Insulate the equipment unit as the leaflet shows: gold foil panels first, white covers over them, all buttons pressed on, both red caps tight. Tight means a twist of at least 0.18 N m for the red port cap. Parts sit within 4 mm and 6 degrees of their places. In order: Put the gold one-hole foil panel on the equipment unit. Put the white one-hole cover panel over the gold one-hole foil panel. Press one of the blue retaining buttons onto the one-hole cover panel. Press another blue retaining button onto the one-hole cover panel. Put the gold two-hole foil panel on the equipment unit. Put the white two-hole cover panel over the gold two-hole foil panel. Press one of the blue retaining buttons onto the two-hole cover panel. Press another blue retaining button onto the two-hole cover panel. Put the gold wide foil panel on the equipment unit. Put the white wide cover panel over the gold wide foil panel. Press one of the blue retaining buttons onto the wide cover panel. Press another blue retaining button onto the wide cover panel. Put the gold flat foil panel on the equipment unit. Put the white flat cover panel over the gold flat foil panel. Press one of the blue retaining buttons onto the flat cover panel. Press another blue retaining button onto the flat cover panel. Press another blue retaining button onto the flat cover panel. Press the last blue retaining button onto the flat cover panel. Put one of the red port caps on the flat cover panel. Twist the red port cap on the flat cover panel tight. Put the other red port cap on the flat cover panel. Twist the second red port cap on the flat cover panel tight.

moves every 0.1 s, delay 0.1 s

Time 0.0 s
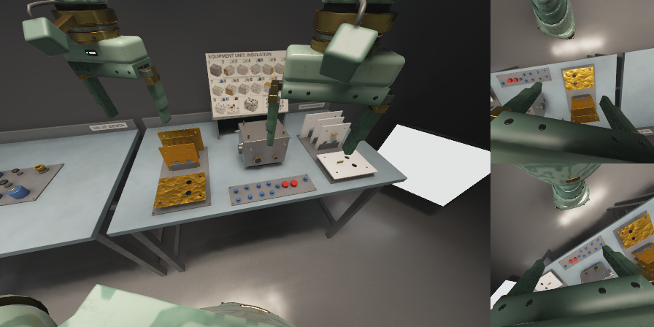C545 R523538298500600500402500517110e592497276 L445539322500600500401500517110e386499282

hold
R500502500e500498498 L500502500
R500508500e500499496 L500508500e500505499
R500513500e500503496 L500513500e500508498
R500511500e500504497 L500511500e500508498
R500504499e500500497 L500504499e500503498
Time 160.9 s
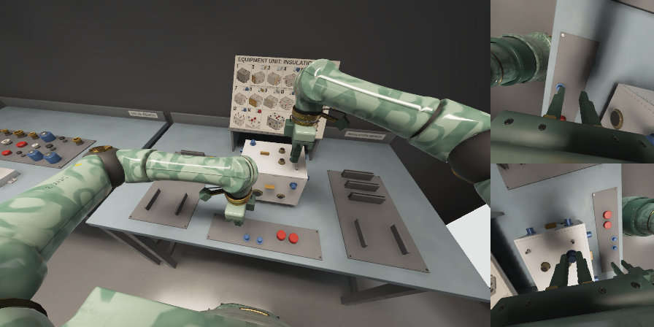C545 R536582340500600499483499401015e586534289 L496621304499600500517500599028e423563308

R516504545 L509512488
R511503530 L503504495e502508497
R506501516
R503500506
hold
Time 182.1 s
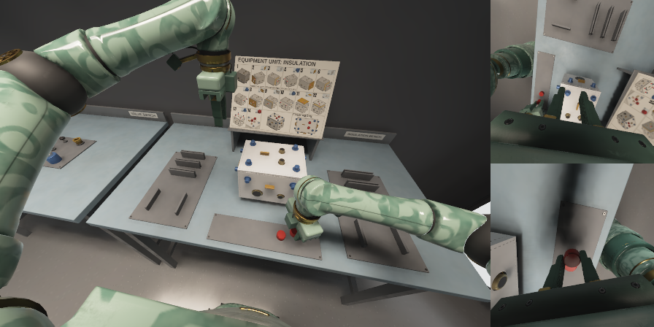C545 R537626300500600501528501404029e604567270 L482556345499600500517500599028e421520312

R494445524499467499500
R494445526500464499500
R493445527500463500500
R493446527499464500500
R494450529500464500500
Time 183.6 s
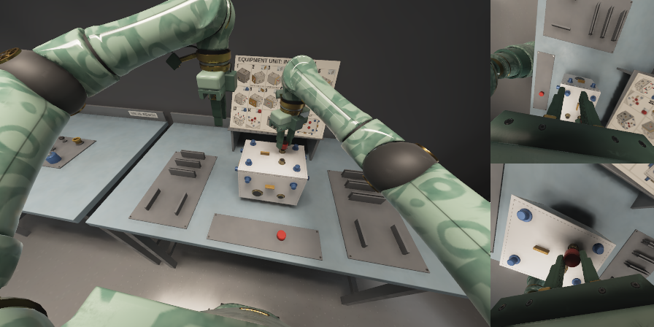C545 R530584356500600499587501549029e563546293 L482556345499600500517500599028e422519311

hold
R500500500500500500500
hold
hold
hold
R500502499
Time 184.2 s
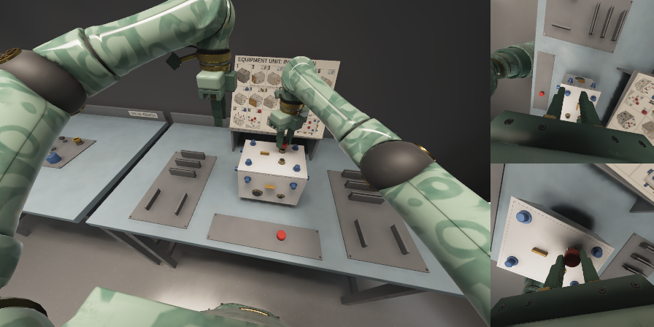C545 R530585357500600500586500550029e561546293 L482556345499600500517500599028e421519311

R500503498
R500504498
R499505498501500501500
R500505498
R500505499
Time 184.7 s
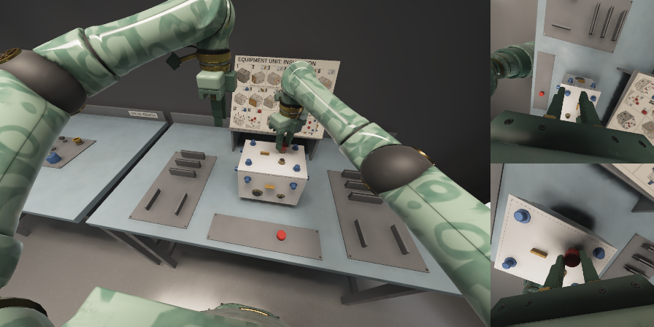C545 R530587356499600501586500551029e562548293 L482556345499600500517500599028e421519311

R500505500
R500505500
R500505499
R500505499
R500505499
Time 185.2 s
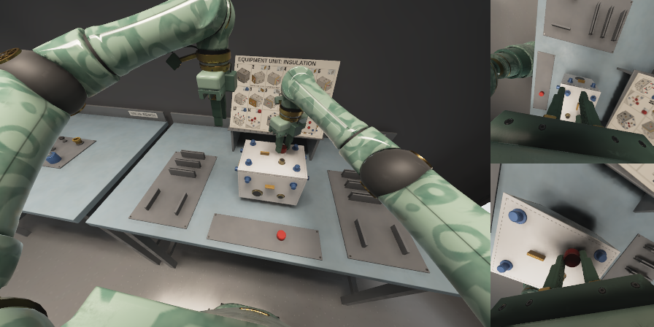C545 R530590357499600501586500550029e563550292 L482556345499600500517500599028e421519311

R500507499
R500500500
hold
hold
hold
hold
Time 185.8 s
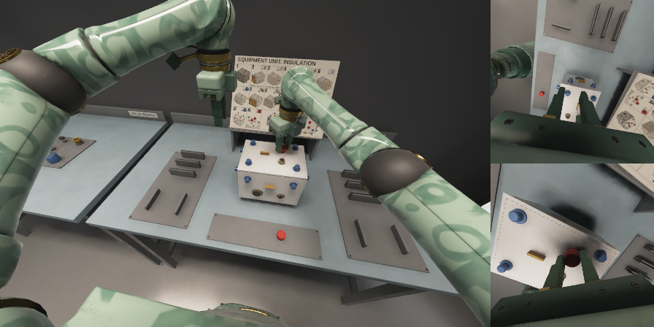C545 R530590357499600501586500550029e563550292 L482556345499600500517500599028e421519312

hold
R500500499
R500500499500510500500
R500500499499523500500
R500500499500537500500
R500500499500548500500
R500501499500553501500
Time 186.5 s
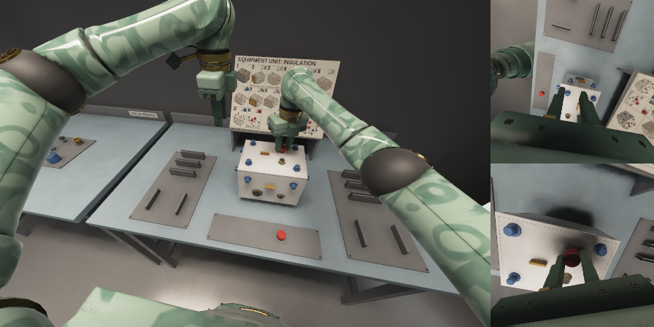C545 R530590357499600501598501521029e563549292 L482556345499600500517500599028e421519311

R500501499500555501500
R500500499499555501500
R500500499499555501500
R500500499500555501500
R501500499500555501500
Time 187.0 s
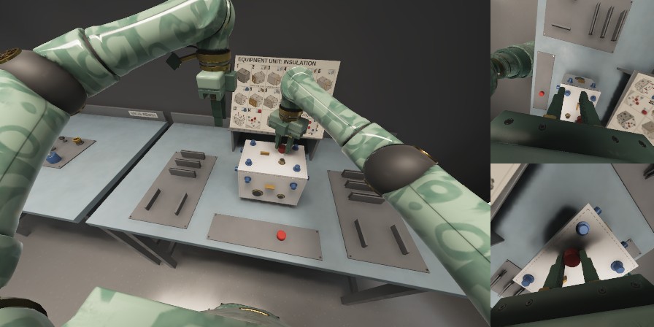C545 R530590356499600500561501421029e564547293 L482556345499600500517500599028e421519311

R501500499500555501500
R501500499500555500500
R501501498500555500500
R501501498500554500500
R501501498500554500500
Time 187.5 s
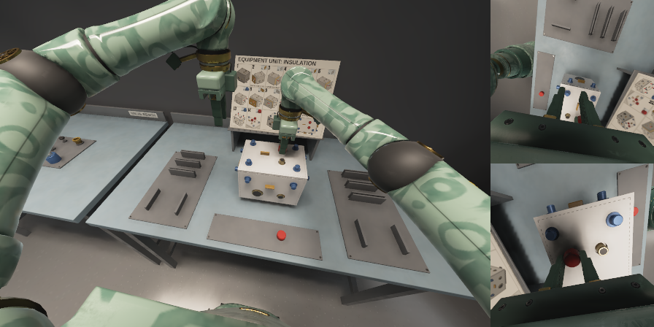C545 R530590357499600501473500404029e565546293 L482556345499600500517500599028e421519311

R501500498500555501500
R501500498499555501500
R501501497499555501500
R500500497499555501500
R500500497499555501500
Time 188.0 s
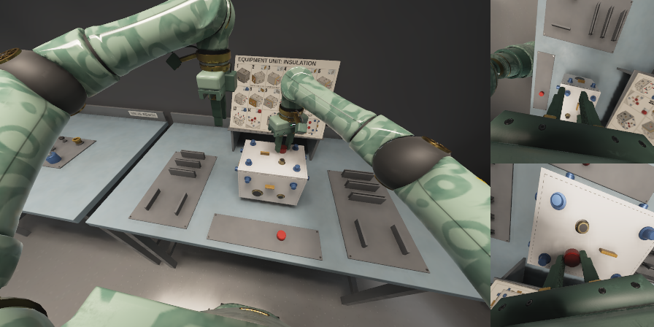C545 R530590357499600501401500483029e566543293 L482556345499600500517500599028e421519311

R500500497499555501500
R500501497499555501500
R500500497499554501500
R499500497500554501500
R499501497500550501500
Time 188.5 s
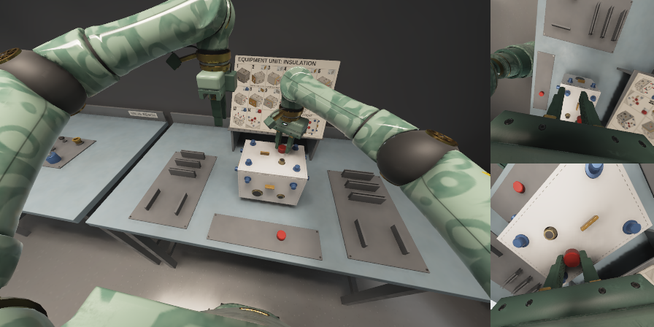C545 R530590357500600500427500568029e566541293 L482556345499600500517500599028e421519311

R499500498500543501500
R499500498500528501500
R499500498500511501500
hold
hold
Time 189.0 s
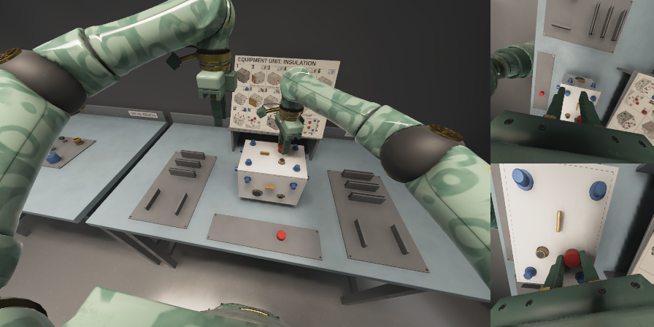C545 R530590357500600500482500598029e567539293 L482556345499600500517500599028e421519311

R500499499500500500500
hold
hold
hold
R499500498500486501511
R499500498500471501500
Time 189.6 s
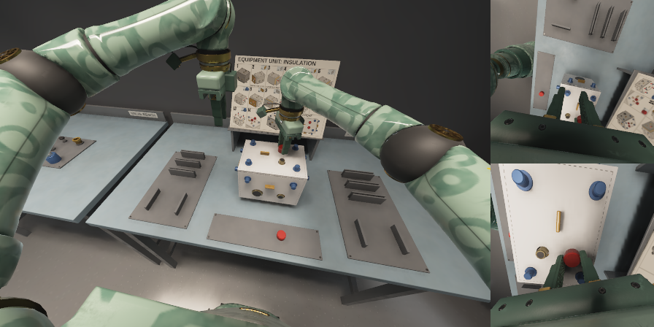C545 R530590357500600500483500598029e567539293 L482556345499600500517500599028e421519311

R499500498500459500500
R500500499501452500500
R500500500501448500500
R500499500500447499500
R499500499500447499500
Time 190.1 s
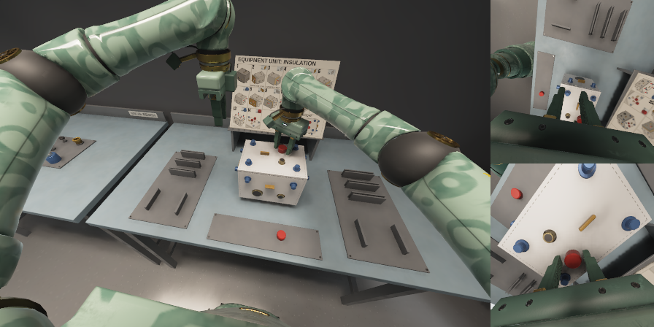C545 R530590357499600501414499551040e566542293 L482556345499600500517500599028e421519311

R500500499500448500500
R501499499500448500500
R500499499501447500500
R499500500501447499500
R500500500500447499500
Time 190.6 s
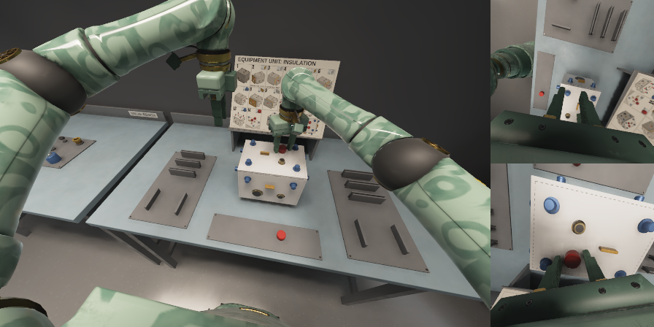C545 R530590356498600500406499465040e566545293 L482556345499600500517500599028e421519311

R500500499500447500500
R500500499500448500500
R501499500501448499500
R500499500501447499500
R499499499500447500500
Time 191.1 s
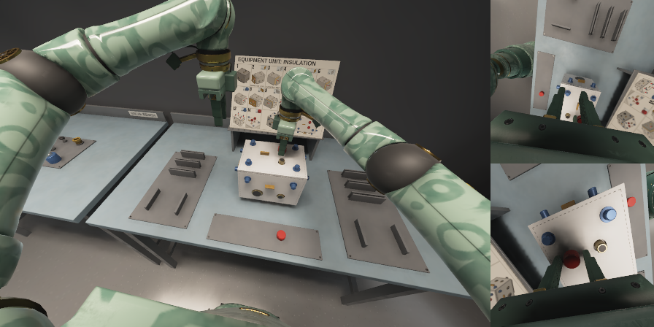C545 R530590357499600500488500401040e564548293 L482556345499600500517500599028e421519311

R500500499500447500500
R500500500501448500500
R500499500501448500500
R500499499500447499500
R500500499500447499500
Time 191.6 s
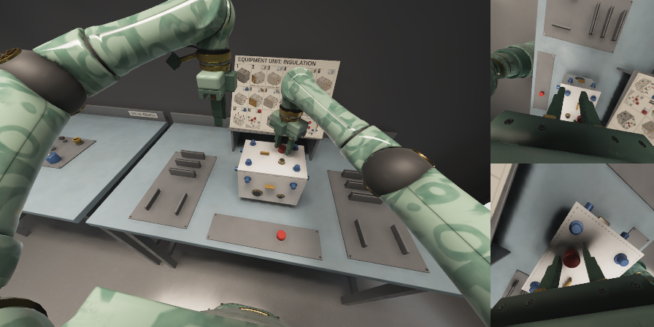C545 R530590357499600500576501435040e563549292 L482556345499600500517500599028e421519311

R500500499501447500500
R500499500501449500500
R500499500500454500500
R500500499500464500460
R500500499500491500500
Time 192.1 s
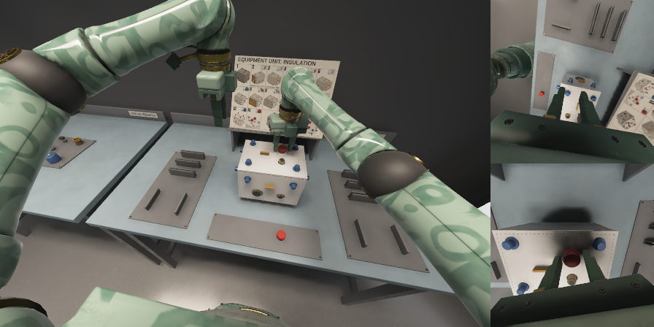C545 R530590356499600500598501521039e562551292 L482556345499600500517500599028e421519311

R500500499500519500500
R500500499500539500500
R500500499500549500500
R500500499500552500500
R500500499500553500500
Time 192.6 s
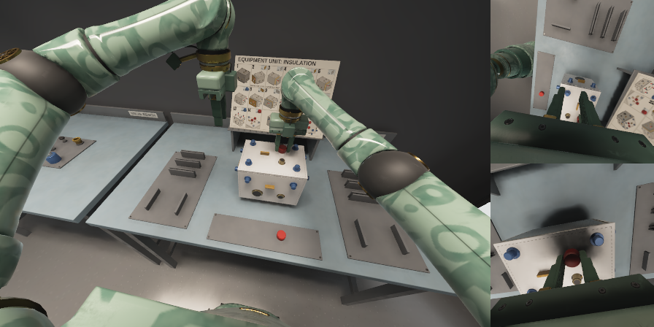C545 R530590356499600500595501469029e563550292 L482556345499600500517500599028e421519311

R501499499500553500500e504494501
R501499499500553501500
R501499499500553501500
R501499499500553500500
R501499499500553500500
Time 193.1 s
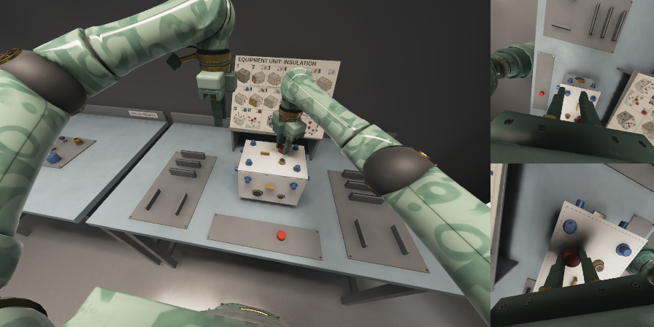C545 R530590356499600501526501404029e564548292 L482556345499600500517500599028e421519311

R501499498500553501500
R501499498500552501500
R501499498499552500500
R501499498499553500500
R501499497499553500500
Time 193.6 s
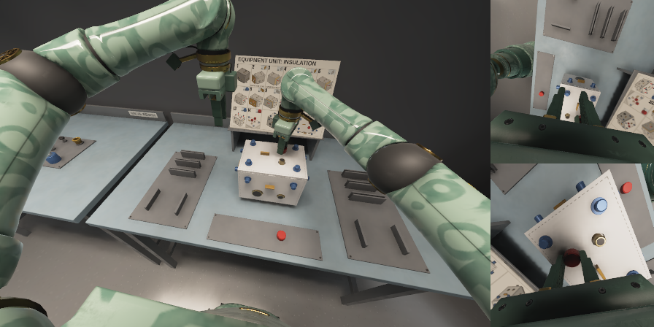C545 R530590357499600501442500419029e564546292 L482556345499600500517500599028e421519311

R501499497499553501500
R501499497500553501500
R500499497500553501500
R500499497499552501500e503492501
R500499497499552501500
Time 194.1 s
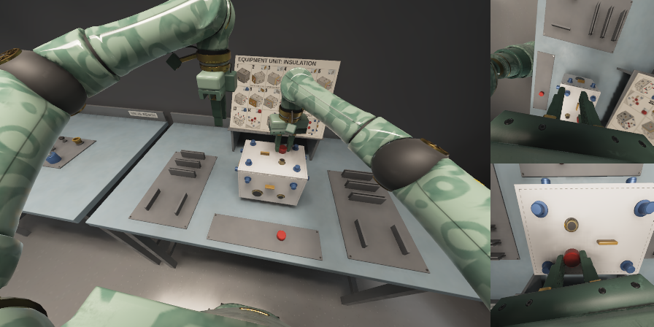C545 R530590357500600501400500505029e566544293 L482556345499600500517500599028e421519311

R500499497499553501500
R499499497500553501500
R499499497500551501500
R499499497500546501500
R499499498500538501500
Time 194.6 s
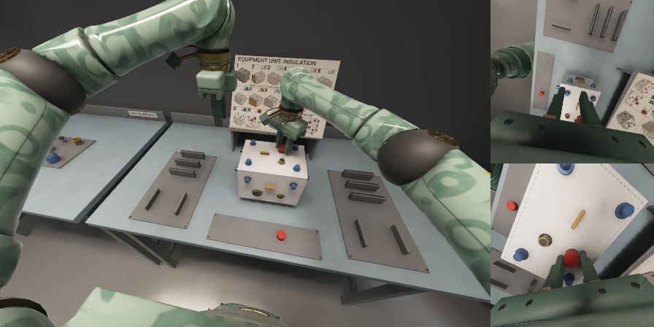C545 R530590357500600500456500590029e566540293 L482556345499600500517500599028e421519311

R499499498500522501500
hold
hold
hold
R499499498500487501511
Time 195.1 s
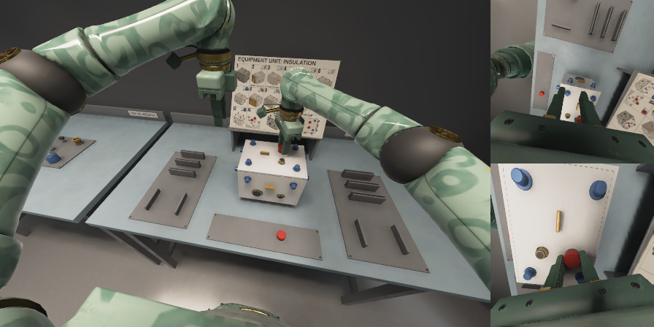C545 R530590357500600500482500598029e567539293 L482556345499600500517500599028e421519311

R499499498500472501500
R499499498501459500500
R500499499501451500500
R500499500500448500500
R500499500500447499500
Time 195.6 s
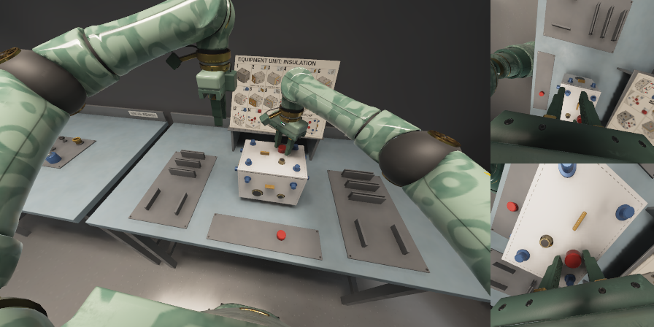C545 R530590356499600501426499567040e567542293 L482555345499600500517500599028e421519311

R499500499500447499500
R499499499500447500500
R500500499500447500500
R500500500501448500500
R500499500501448500500
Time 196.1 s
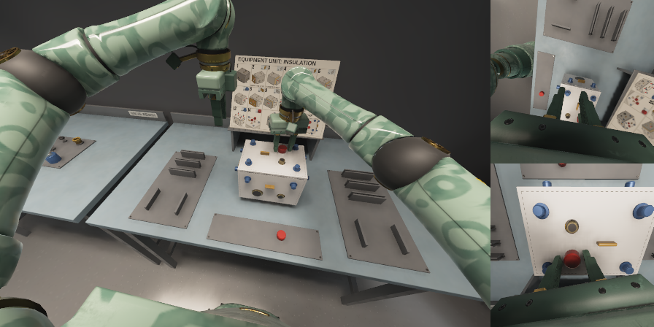C545 R530590356499600500403499474040e566545293 L482555345499600500517500599028e421519311

R500499499500447499500
R500500499500447499500
R500500500501447500500
R500499500501447500500
R500499499500448499500
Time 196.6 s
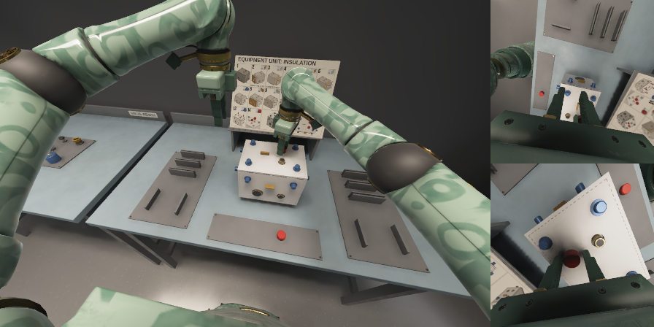C545 R530590356498600500469500405040e564547293 L482555345499600500517500599028e421519311

R500500499500448499500
R500500499501447500500
R500499500501447500500
R500499500500447499500
R499500499500447499500
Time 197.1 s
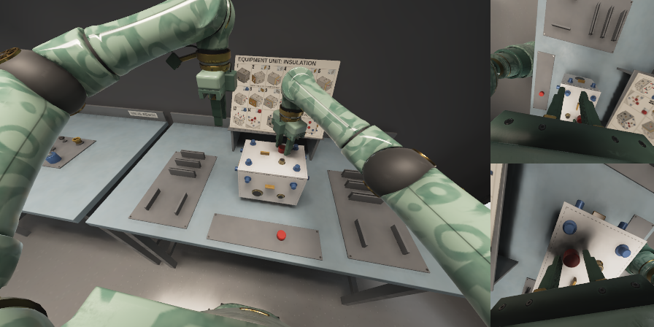C545 R530590356499600500562501422040e562549292 L482555345499600500517500599028e421519311

R500500499501448500500
R501500499500448500500
R501499500500448500500
R500499500500454500500
R499499499501465500460
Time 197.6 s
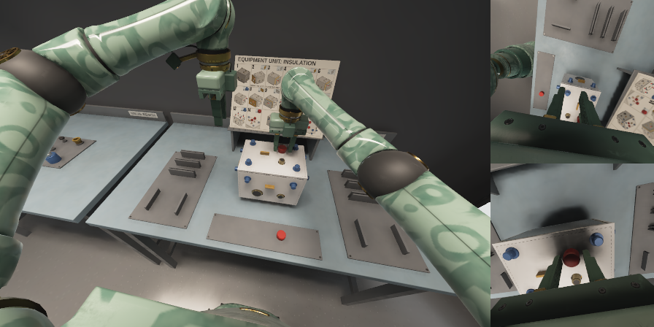C545 R530590356499600500600501507040e561551292 L482555345499600500517500599028e421519311

R499500499501491500500
R500500500500519500500
R500500500500539500500
R500500500500549500500
R500500500500552501500e504494502
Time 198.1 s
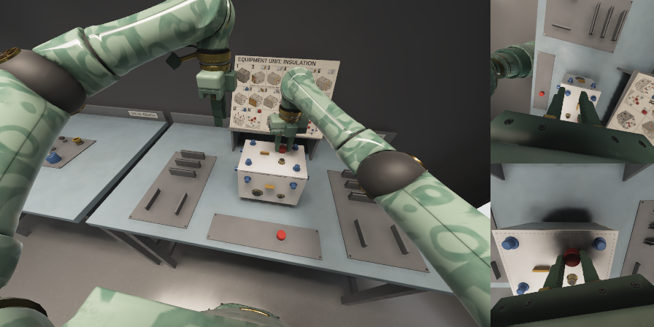C545 R530590357499600501600501498029e562551292 L482555345499600500517500599028e421519312

R500500500500553501500
R501500499500553501500
R501500499500553501500
R501500499500553501500
R501500499500553501500
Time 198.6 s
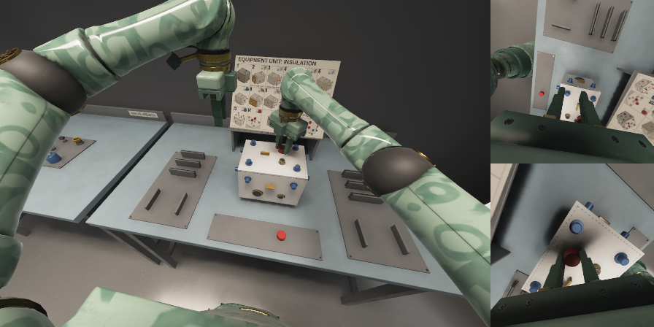C545 R530590356499600500553501415029e564549292 L482556345499600500517500599028e422519311

R501499499500553500500
R501499499500552500500
R501499498500552500500
R501499498500553500500
R501499498500553501500
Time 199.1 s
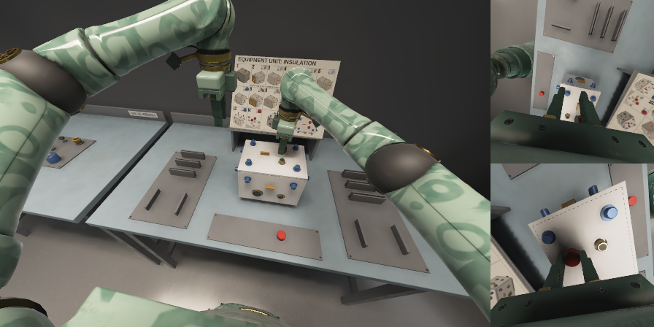C545 R530590357499600501459500409029e564547292 L482556345499600500517500599028e421519311

R501499497500553501500
R501499497499553500500
R501499497499553501500
R500499497499552501500
R500499497499552501500
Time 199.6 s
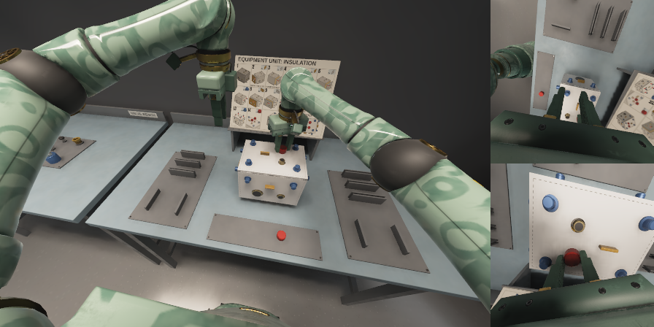C545 R530590357499600501401500485029e566545292 L482556345499600500517500599028e421519311

R500499497499553501500e502492501
R500499497499553501500
R499499497500553501500
R499499497500551501500
R499499497500546501500
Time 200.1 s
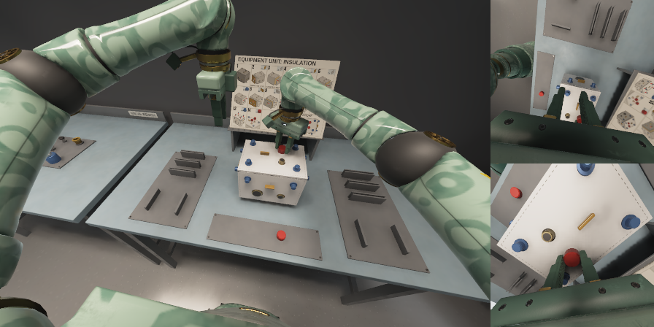C545 R530590357500600500441500581029e566541293 L482556345499600500517500599028e421519311

R499499497500538501500
R499499498500522501500
hold
hold
hold
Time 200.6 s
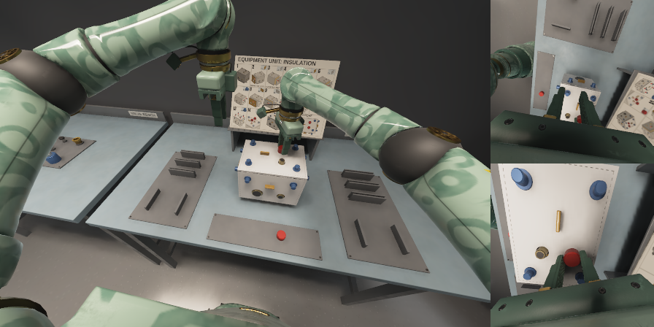C545 R530590357500600500482500598029e566540293 L482556345499600500517500599028e421519311

R500499499500500500500
hold
hold
hold
R499499498500486501511
R499499498500471501500
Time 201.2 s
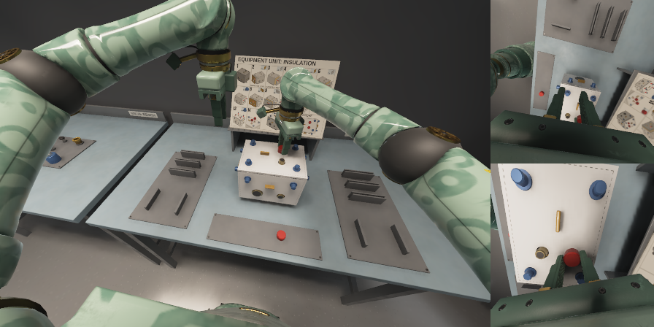C545 R530590357500600500480500598029e566540293 L482556345499600500517500599028e421519311

R499499498501458500500
R499499499501449500500
R500499499500446500500
R500500499500445499500
R500500500501445499500
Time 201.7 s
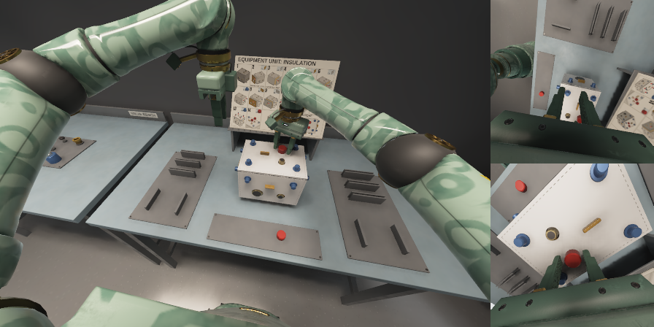C545 R530590356499600500413499549040e567542293 L482556345499600500517500599028e421519311

R500499500500445500500
R500499499500446500500
R500500499500446499500
R500500500501445499500
R499500499500445500500
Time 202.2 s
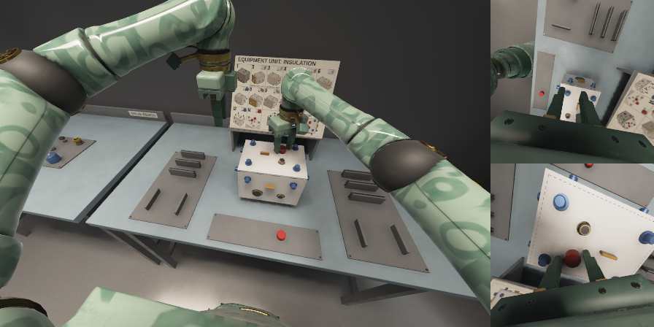C545 R530590356499600500413499450040e565545293 L482556345499600500517500599028e421519311

R500499499500446500500
R500499500501446499500
R500499500501445499500
R500500499500445500500
R500500499500445500500
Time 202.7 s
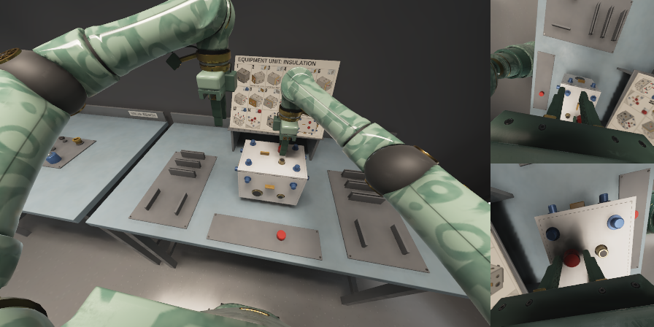C545 R530590356499600500508500400040e564548292 L482556345499600500517500599028e421519311

R500499500501446500500
R500499499501446499500
R500500499500445499500
R500500500500445500500
R500499500500446500500
